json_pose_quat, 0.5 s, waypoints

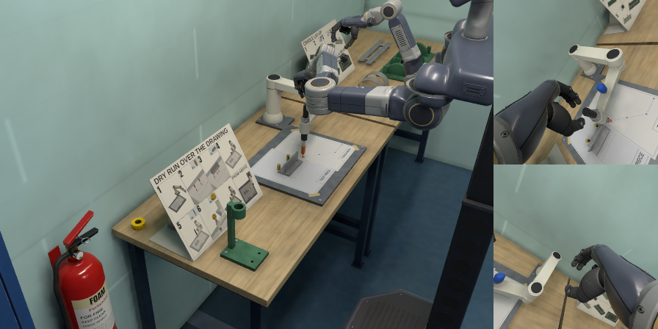R 557 -360 436, 34 0 -94, 94 0 34, 41, tips 15 19 124, 23 74 125, 6 75 125, -10 40 66, -22 39 59. L 579 -121 293, 0 1 -100, -87 50 1, 28, tips 14 -25 124, 24 -68 125, 7 -69 126, -10 -42 57, -22 -41 51. Base. Camera -137 1501 1161, 43 -71 -56, -85 -52 0
{"right": {"position": [0.557, -0.360, 0.436], "rotation": [0.122, 0.697, 0.696, 0.124], "gripper": 0.041, "thumb": [0.015, 0.019, 0.124], "index": [0.023, 0.074, 0.125], "middle": [0.006, 0.075, 0.125], "ring": [-0.010, 0.040, 0.066], "little": [-0.022, 0.039, 0.059]}, "left": {"position": [0.579, -0.121, 0.293], "rotation": [0.002, -0.500, 0.866, 0.005], "gripper": 0.028, "thumb": [0.014, -0.025, 0.124], "index": [0.024, -0.068, 0.125], "middle": [0.007, -0.069, 0.126], "ring": [-0.010, -0.042, 0.057], "little": [-0.022, -0.041, 0.051]}, "base": [0.000, 0.000, 0.000]}

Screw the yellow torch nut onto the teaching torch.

{"right": {"position": [0.557, -0.359, 0.437], "rotation": [0.123, 0.697, 0.696, 0.123], "thumb": [0.015, 0.018, 0.124], "little": [-0.021, 0.039, 0.060]}, "left": {"position": [0.533, -0.026, 0.395], "rotation": [0.001, -0.500, 0.866, 0.001], "gripper": 0.063, "thumb": [0.015, -0.008, 0.124], "index": [0.024, -0.086, 0.125], "middle": [0.007, -0.086, 0.125], "ring": [-0.010, -0.040, 0.066], "little": [-0.021, -0.039, 0.059]}}
